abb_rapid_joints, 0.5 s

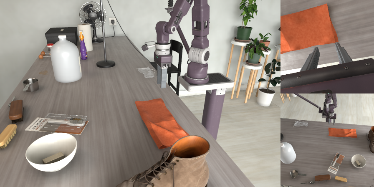R joints -34 6 -7 138 5 35 23, 329 73 104, 0 4 -100, 0 -100 -4, 47. Camera 631 966 510, -19 -88 -44, -98 22 0
MoveAbsJ [-33.9,6.0,-6.9,138.2,5.1,34.7,22.8], vmax, fine, tool0;
g_MoveTo 47.1;

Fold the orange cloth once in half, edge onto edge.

MoveAbsJ [-42.6,6.9,-1.0,113.0,1.1,59.5,41.4], vmax, fine, tool0;
g_MoveTo 86.6;
